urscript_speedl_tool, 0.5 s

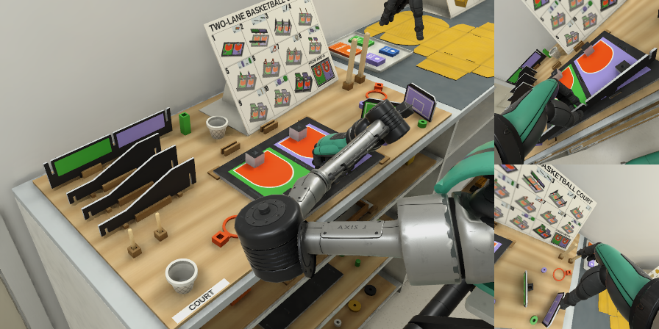R 389 454 1132, 0 100 -1, -56 0 83, 96, tips 15 -12 123, 21 106 124, 4 106 125, -13 107 122, -28 104 102. L 188 647 781, 0 100 0, 70 0 -72, 2, tips 13 -37 124, 19 -55 125, 1 -53 124, -10 -43 56, -22 -42 51. Base. Camera 707, 0 62 78, 100 0 0

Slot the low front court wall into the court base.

speedl(in_tool([0.000, 0.000, 0.000, 0.00, 0.00, 0.00]), a=5) # right
rq_move(0) # right
set_thumb([0.000, 0.000, 0.000]) # right
set_index([0.000, 0.000, 0.000]) # right
set_middle([0.000, 0.000, 0.000]) # right
set_ring([0.000, 0.000, 0.000]) # right
set_little([0.000, 0.000, 0.000]) # right
speedl(in_tool([0.005, 0.000, 0.008, 0.07, 0.07, 0.22]), a=5) # left
rq_move(254) # left
set_thumb([0.000, 0.000, 0.000]) # left
set_index([0.000, 0.000, 0.000]) # left
set_middle([0.000, 0.000, 0.000]) # left
set_ring([0.000, 0.000, 0.000]) # left
set_little([0.000, 0.000, 0.000]) # left
set_base([0.000, 0.000, 0.000])
